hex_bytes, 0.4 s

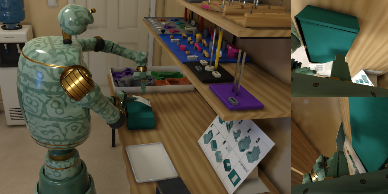R -34 800 1625, 79 15 59, -17 99 -2, 0. L 24 796 1737, 12 86 -49, 99 -6 14, 0. Base. Camera 1689, 2 43 90, 100 -4 0

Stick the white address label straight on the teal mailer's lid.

8038B1814800800800FFF7F680280C800800800FFF800800800
